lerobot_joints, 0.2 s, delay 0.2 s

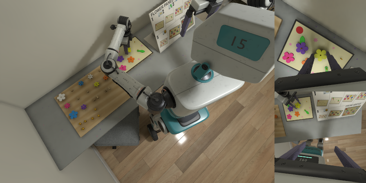R joints 140 25 -81 90 140 -115 81, 290 -93 373, 0 0 -100, 0 -100 0, 128. L joints 89 28 -82 71 -93 96 -84, 567 184 40, 0 0 -100, 81 -58 0, 53. Torso joints 383. Base. Camera -86 390 930, 33 -13 -94, -43 -90 -2
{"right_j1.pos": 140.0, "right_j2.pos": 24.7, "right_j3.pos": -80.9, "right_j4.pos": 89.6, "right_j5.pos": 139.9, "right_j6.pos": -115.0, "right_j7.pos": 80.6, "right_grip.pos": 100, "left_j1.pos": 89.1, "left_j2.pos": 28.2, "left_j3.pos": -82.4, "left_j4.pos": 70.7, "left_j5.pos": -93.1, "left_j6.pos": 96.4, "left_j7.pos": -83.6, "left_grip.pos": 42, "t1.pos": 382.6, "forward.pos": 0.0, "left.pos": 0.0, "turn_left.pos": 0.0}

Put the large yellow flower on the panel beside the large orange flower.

{"right_j1.pos": 140.0, "right_j2.pos": 24.7, "right_j3.pos": -80.9, "right_j4.pos": 89.6, "right_j5.pos": 139.9, "right_j6.pos": -115.0, "right_j7.pos": 80.6, "right_grip.pos": 100, "left_j1.pos": 88.5, "left_j2.pos": 28.3, "left_j3.pos": -82.6, "left_j4.pos": 70.8, "left_j5.pos": -93.4, "left_j6.pos": 95.7, "left_j7.pos": -83.5, "left_grip.pos": 35, "t1.pos": 382.6, "forward.pos": 0.0, "left.pos": 0.0, "turn_left.pos": 0.0}
